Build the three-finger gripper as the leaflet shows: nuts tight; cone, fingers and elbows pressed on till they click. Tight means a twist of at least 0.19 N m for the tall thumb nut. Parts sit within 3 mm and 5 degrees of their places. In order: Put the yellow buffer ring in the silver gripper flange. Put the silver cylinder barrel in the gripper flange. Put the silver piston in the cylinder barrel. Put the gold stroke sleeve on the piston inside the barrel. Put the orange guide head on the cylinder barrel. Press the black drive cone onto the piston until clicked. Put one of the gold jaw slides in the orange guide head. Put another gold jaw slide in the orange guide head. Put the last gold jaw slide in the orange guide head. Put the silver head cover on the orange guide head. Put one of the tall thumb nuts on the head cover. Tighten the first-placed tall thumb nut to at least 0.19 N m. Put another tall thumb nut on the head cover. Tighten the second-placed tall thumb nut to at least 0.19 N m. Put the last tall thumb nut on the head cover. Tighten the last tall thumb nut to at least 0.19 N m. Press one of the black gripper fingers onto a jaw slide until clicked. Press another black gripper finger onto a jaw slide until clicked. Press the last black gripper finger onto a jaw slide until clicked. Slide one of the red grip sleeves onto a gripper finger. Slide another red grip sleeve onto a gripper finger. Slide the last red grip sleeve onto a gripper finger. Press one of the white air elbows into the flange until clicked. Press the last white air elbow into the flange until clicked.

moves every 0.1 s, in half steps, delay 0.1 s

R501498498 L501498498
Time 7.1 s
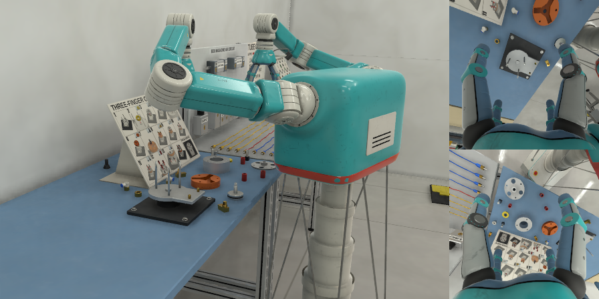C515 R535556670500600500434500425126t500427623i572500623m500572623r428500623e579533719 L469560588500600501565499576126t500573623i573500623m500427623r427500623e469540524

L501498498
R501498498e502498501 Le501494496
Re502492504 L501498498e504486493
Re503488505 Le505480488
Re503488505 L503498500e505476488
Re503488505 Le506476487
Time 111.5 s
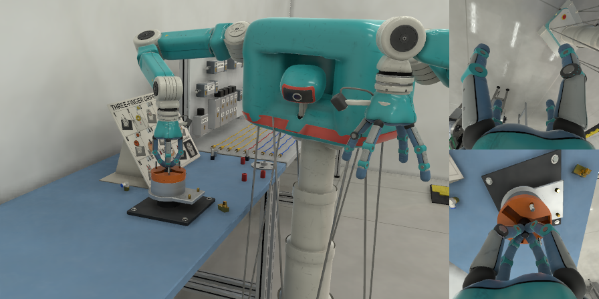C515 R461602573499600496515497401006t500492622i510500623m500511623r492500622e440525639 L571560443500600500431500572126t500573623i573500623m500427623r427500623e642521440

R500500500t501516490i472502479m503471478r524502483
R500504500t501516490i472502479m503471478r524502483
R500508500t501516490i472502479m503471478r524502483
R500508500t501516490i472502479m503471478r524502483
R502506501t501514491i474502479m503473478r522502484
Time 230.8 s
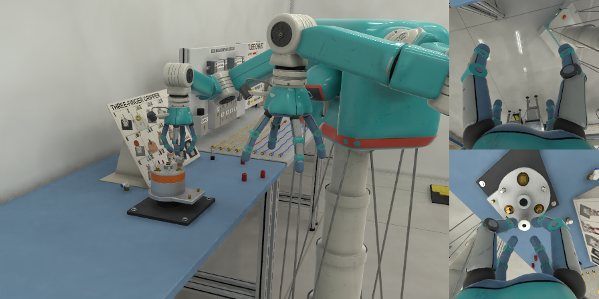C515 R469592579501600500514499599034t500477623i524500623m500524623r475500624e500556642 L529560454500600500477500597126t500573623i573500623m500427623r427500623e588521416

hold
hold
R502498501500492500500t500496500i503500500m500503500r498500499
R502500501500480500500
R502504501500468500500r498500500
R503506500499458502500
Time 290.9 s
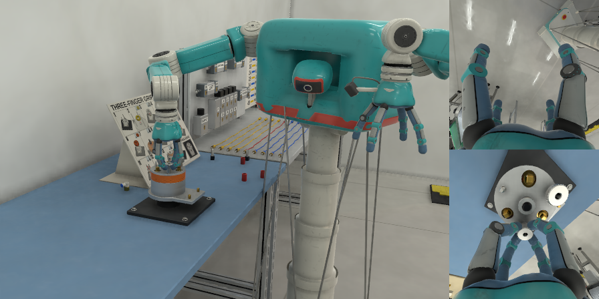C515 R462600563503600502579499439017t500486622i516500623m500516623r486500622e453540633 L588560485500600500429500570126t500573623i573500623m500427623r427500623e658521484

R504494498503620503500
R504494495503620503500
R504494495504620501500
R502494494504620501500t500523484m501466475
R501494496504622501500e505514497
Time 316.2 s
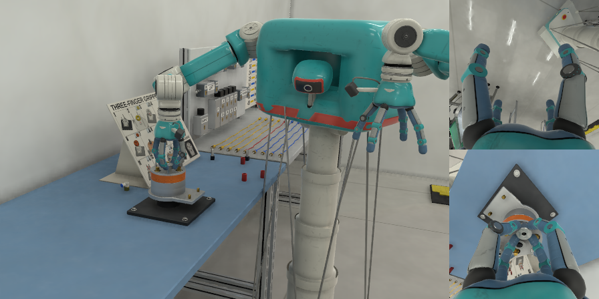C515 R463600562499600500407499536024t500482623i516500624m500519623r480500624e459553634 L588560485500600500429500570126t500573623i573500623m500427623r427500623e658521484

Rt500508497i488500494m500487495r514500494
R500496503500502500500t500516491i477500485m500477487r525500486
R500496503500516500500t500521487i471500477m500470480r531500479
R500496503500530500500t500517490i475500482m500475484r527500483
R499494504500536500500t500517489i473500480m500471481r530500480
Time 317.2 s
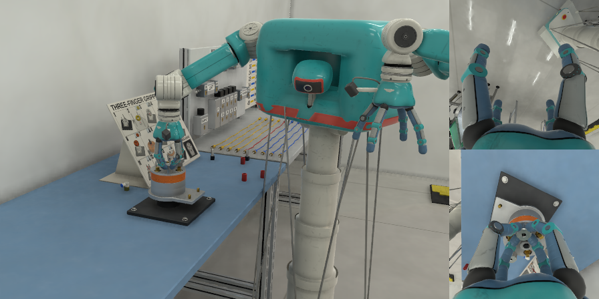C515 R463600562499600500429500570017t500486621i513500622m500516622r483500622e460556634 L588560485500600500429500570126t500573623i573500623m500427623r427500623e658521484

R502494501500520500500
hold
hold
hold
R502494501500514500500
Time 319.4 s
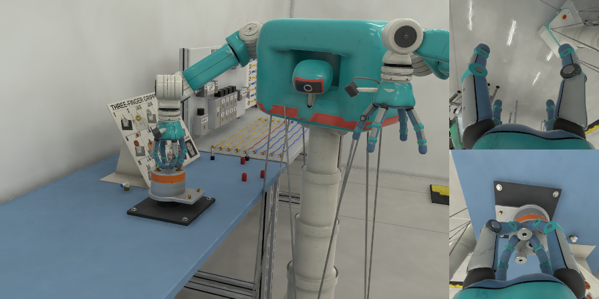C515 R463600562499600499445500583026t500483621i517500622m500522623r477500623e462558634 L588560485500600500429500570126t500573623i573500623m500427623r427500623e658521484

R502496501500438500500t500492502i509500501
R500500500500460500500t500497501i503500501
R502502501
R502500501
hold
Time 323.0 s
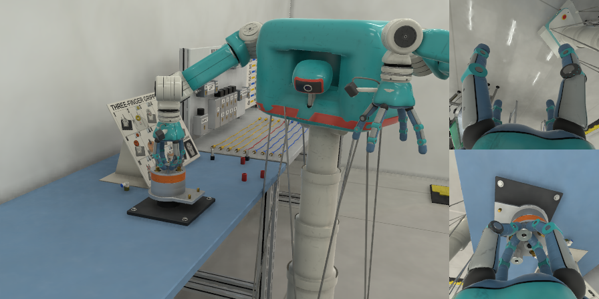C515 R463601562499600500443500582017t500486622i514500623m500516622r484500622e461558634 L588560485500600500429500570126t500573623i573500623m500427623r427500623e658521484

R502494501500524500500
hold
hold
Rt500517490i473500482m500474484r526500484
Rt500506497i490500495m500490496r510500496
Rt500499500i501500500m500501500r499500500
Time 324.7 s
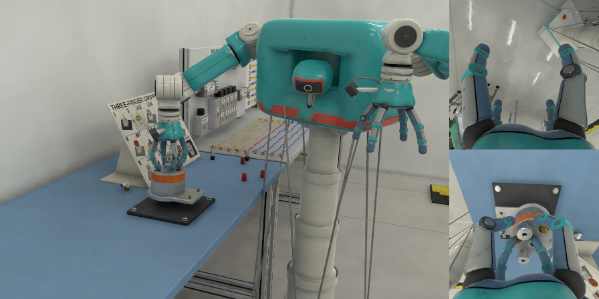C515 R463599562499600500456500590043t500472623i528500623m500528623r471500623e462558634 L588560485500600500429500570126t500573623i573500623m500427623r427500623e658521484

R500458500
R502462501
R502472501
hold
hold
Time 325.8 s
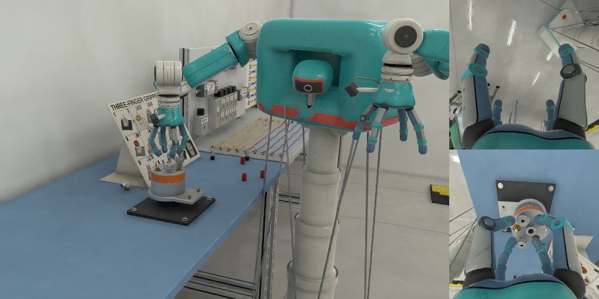C515 R463591564499600500453500589043t500472623i528500623m500528623r471500623e460555634 L588560485500600500429500570126t500573623i573500623m500427623r427500623e658521484

R489468580500466500500e466464579
R486460602500458500500e472468597
R484454613500452500500e481470608
R483454618502450501500
R482454616502450501500
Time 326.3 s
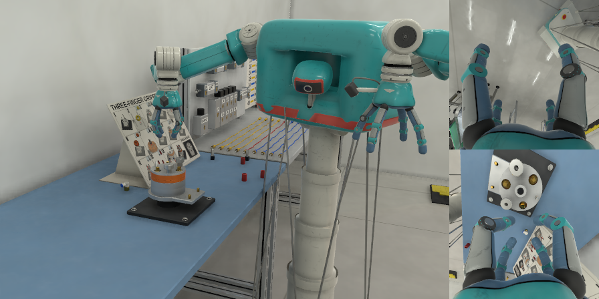C515 R459580592499600499422499563043t500472623i528500623m500528623r471500623e453545662 L588560485500600500429500570126t500573623i573500623m500427623r427500623e658521484

R483454618501450498500
R483454618501448498500
R482460619501444498500
R482466616501442498500
R483474596502450501500
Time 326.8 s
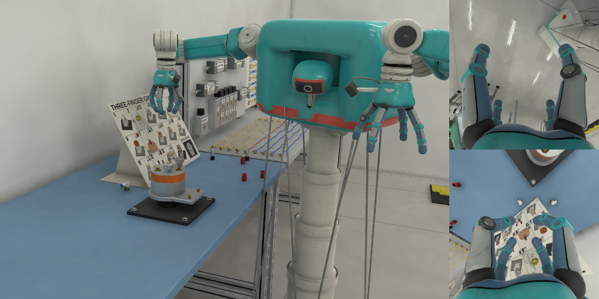C515 R454570623500600499402500518044t500472623i528500623m500528623r471500623e459526695 L588560485500600500429500570126t500573623i573500623m500427623r427500623e658521484

R487480573502458501500
R489484562501462498500e542446555
R488484563500462500500e543494551
R486484575500460500500e546534553
R483484583502456501500
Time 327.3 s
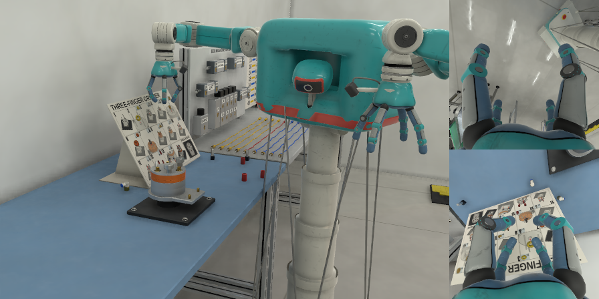C515 R450566642499600499402499480044t500472623i528500623m500528623r471500623e472518712 L588560485500600500429500570126t500573623i573500623m500427623r427500623e658521484

R483480591502450501500e555546547
R479476604502442501500e563532549
R477476618503434500500e567534548
R475476624503430500500e562536538
R471478623502426501500e556526530
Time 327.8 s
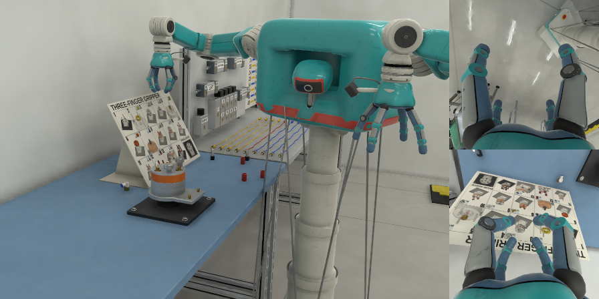C515 R444561670500600499428499431044t500472623i528500623m500528623r471500623e488529724 L588560486500600500429500570126t500573623i573500623m500427623r427500623e658521484

R462486620503420500500
R455492617503416500500
R449496614501414498500
R446502615501414498500
R441510611498418499500
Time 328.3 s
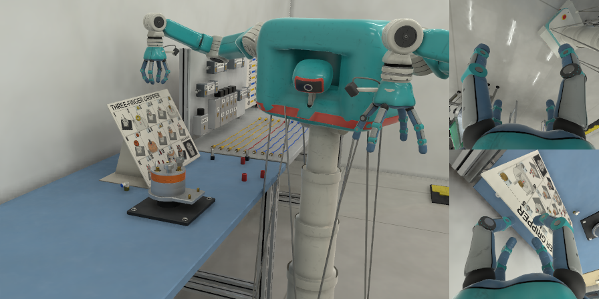C515 R434559698501600499488499401044t500472623i528500623m500528623r471500623e496530728 L588560485500600500429500570126t500573623i573500623m500427623r427500623e658521484

R440524604498428499500
R440546591498442499500
R449572572500458497500
R469598542500478497500
R487616518500492500500
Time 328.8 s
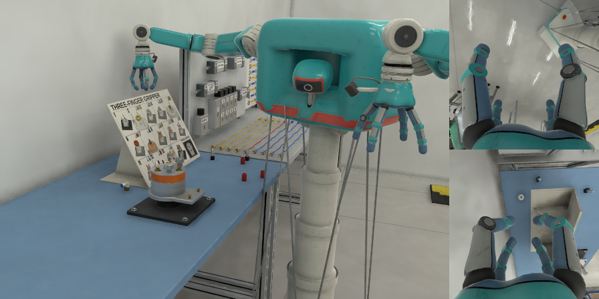C515 R419574722504600498541496409044t500472623i528500623m500528623r471500623e490529725 L588560485500600500429500570126t500573623i573500623m500427623r427500623e658521484

R499624504500498500500
R501620498
R503608497
R501592498
R501562498500500500500
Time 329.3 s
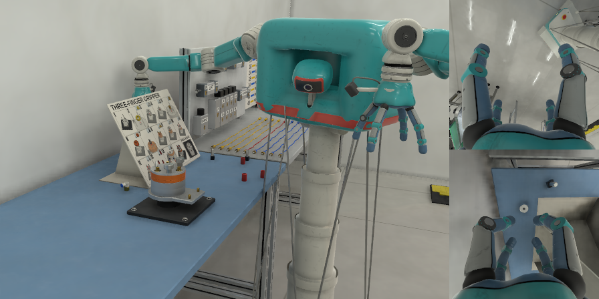C515 R419603723505600498542496409044t500472623i528500623m500528623r471500623e489540722 L588560485500600500429500570126t500573623i573500623m500427623r427500623e658521484

R501534498
R500514500
R502502501
hold
hold
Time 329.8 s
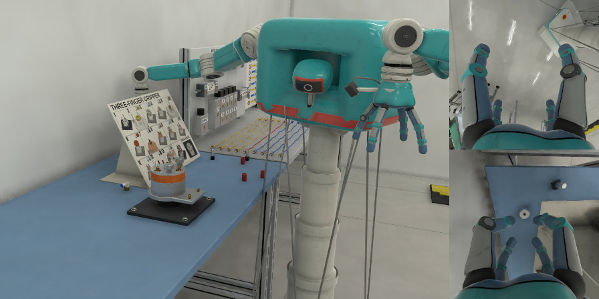C515 R419610723505600498542496409044t500472623i528500623m500528623r471500623e489545719 L588560485500600500429500570126t500573623i573500623m500427623r427500623e658521484

Re498488506
Re494468510
R500496500e490452512
Re485446508
R501498498e483448504
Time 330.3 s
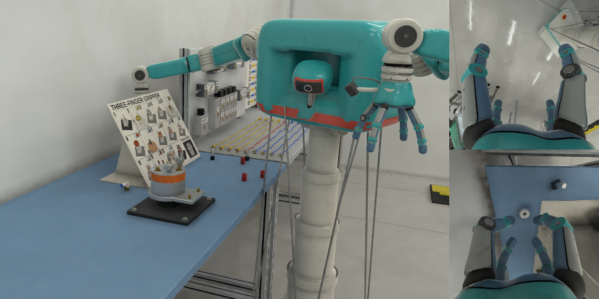C515 R419610723505600498542497409044t500472623i528500623m500528623r471500623e487536722 L588560486500600500429500570126t500573623i573500623m500427623r427500623e658521484

Re482448500
R503498500e481452497
Re480454493
R502498501498500499500e479456487
R500498500e476462485
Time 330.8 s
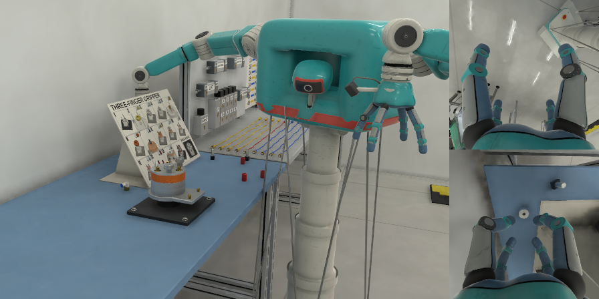C515 R419610723505600498542496409044t500472623i528500623m500528623r471500623e481524720 L588560485500600500429500570126t500573623i573500623m500427623r427500623e658521484

Re477462483
Re480466483
R501496498e477468480
Re477474480
Re485480484
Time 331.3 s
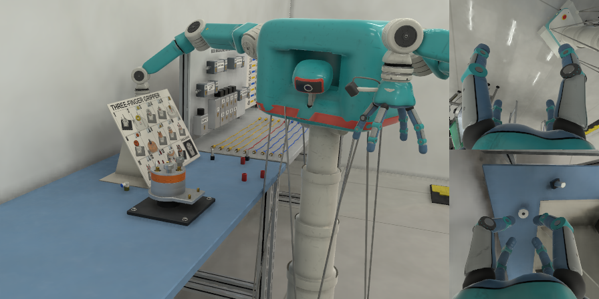C515 R419610723504600498542496409044t500472623i528500623m500528623r471500623e477516716 L588560485500600500429500570126t500573623i573500623m500427623r427500623e658521484

Re483486486
R502498501e485486484
R500498500e486484483
Re488490487
Re486490485
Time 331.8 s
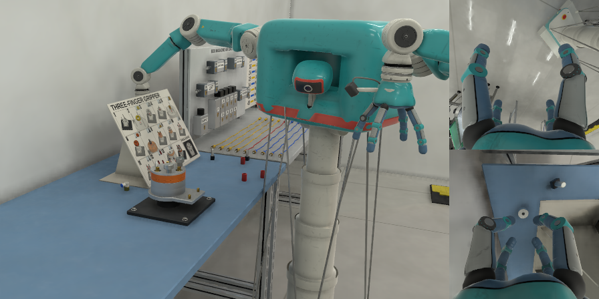C515 R419610723504600498542497409044t500472623i528500623m500528623r471500623e472511711 L588560485500600500429500570126t500573623i573500623m500427623r427500623e658521484

hold
hold
hold
hold
hold
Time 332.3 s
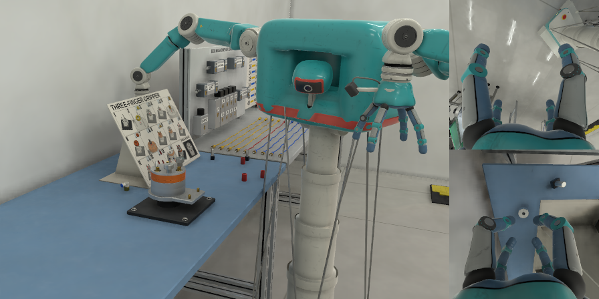C515 R419610723504600498542497409044t500472623i528500623m500528623r471500623e471510710 L588560486500600500429500570126t500573623i573500623m500427623r427500623e658521484

R503510500
R503526500
R503548500e494538495
R503560500
R504562498
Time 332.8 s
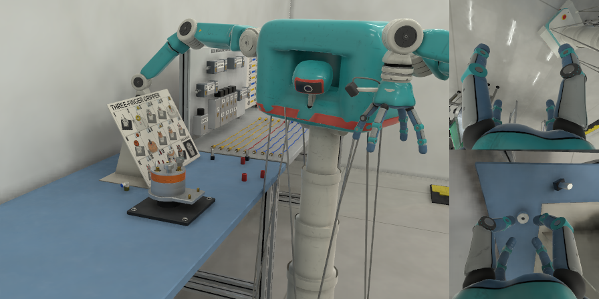C515 R420618723504600498541496409044t500472623i528500623m500528623r471500623e470515710 L588560486500600500429500570126t500573623i573500623m500427623r427500623e658521484

R504552501
R503536500
R500522500
R500508500
hold
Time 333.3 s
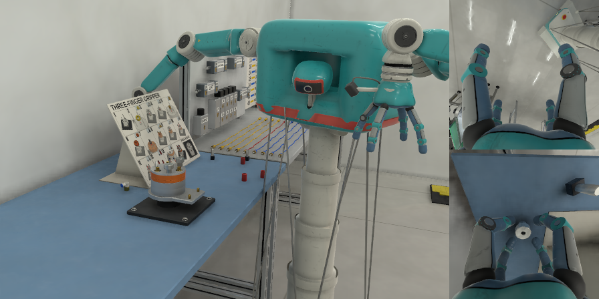C515 R420629723504600498542497409044t500472623i528500623m500528623r471500623e469528709 L588560485500600500429500570126t500573623i573500623m500427623r427500623e658521484

hold
Rt500504500i496500500m500497500r504500500
Rt500505500i495500500m500496500r505500500
Ri495500500m500496500r505500500
Rt500505500i495500500m500496500r505500500
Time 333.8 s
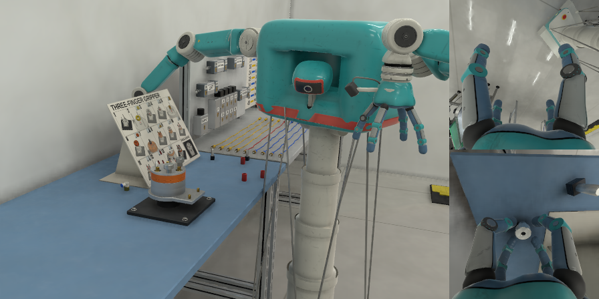C515 R420629723504600498542497409037t500476623i525500623m500526623r475500623e469527709 L588560485500600500429500570126t500573623i573500623m500427623r427500623e658521484

Rt500505500i495500500m500496500r505500500
Rt500505500i495500500m500496500r505500500
Rt500505500i495500500m500496500r505500500
Rt500505500i495500500m500496500r505500500
Rt500505500i495500500m500496500r505500500
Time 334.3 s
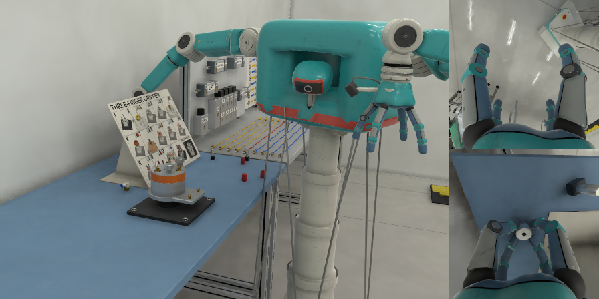C515 R420629723504600498542497409025t500483623i518500623m500520623r481500623e469527709 L588560485500600500429500570126t500573623i573500623m500427623r427500623e658521484

Ri494500500m500496500r506500500
Rt500500499i499500499m500498500r500500499
R500492500t500510495i485500492m500487494r515500492
R500486500t500519488i473500482m500475484r527500482
R502476501t500525483i465500473m500467475r535500473
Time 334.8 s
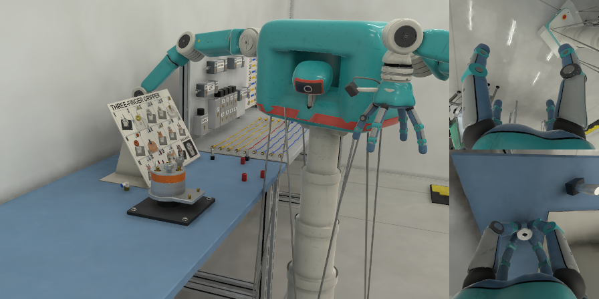C515 R420628722504600498542497409018t500486623i515500623m500517622r484500623e469526709 L588560486500600500429500570126t500573623i573500623m500427623r427500623e658521484

R502468501t500524484i466500474m500468476r534500474
R500468500i467500475m500469477r533500475
R500472500
R500482500
hold
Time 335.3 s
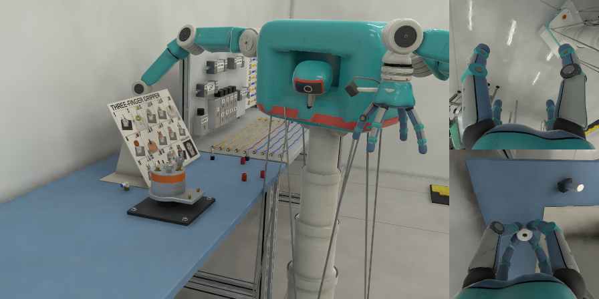C515 R420622723504600498542497409017t500486622i515500623m500516622r485500623e470521710 L588560485500600500429500570126t500573623i573500623m500427623r427500623e658521484

hold
hold
hold
hold
hold
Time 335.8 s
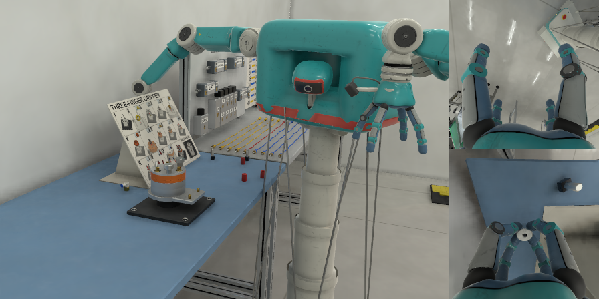C515 R420622722504600498542497409017t500486622i515500623m500516622r485500623e470520710 L588560485500600500429500570126t500573623i573500623m500427623r427500623e658521484

R499498502
hold
hold
hold
R503482500
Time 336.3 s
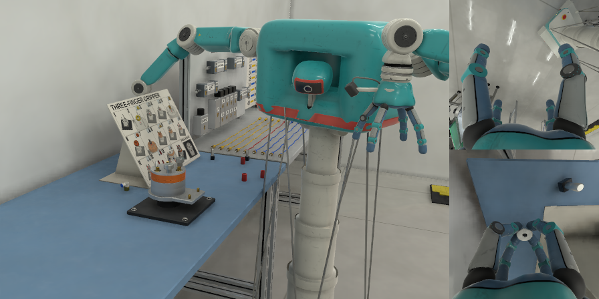C515 R420622723504600498541497409017t500486622i515500623m500516622r485500623e470521710 L588560485500600500429500570126t500573623i573500623m500427623r427500623e658521484

R502464501
R500434503
R500410500500500503500
R498386499
R500376500502500504500
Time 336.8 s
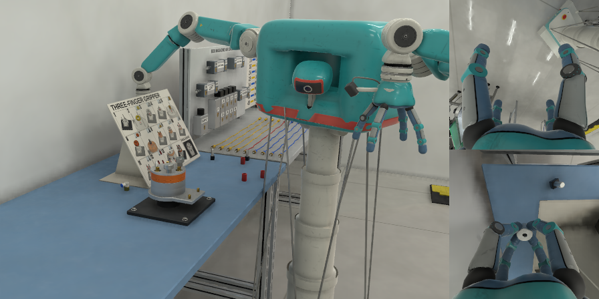C515 R420603723503600499542498409017t500486622i515500623m500516622r485500623e471503709 L588560486500600500429500570126t500573623i573500623m500427623r427500623e658521484

R499372502
R500372500502498501500
R500372497500498503500e534416482
R504372490502496504500e548426496
R519384466502484501500e561432505
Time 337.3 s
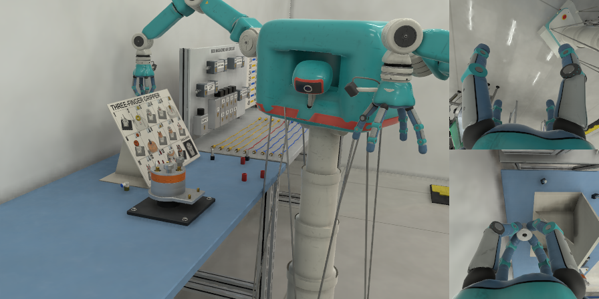C515 R420573722499600500542500409017t500486622i515500623m500516622r485500623e477482704 L588560485500600500429500570126t500573623i573500623m500427623r427500623e658521484

R535402441500472500500e570440508
R548432417500460500500e567446502
R557460401500452500500e558460503
R559480392500446500500e548470502
R559492392500444500500e535478499
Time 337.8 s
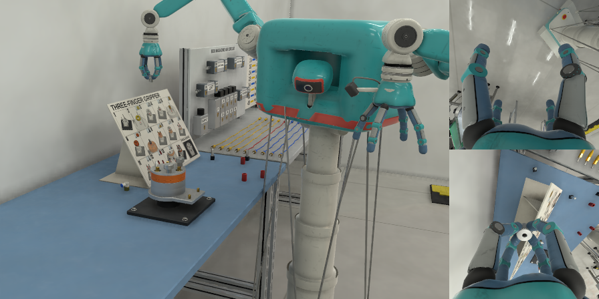C515 R431554702498600501569502428017t500486622i515500623m500516622r485500623e494467705 L588560485500600500429500570126t500573623i573500623m500427623r427500623e658521484

R556498390498442499500e521486494
R551504386498440499500e505506507
R537514384500438500500e478524513
R521524381500438500500
R513530381498438499500
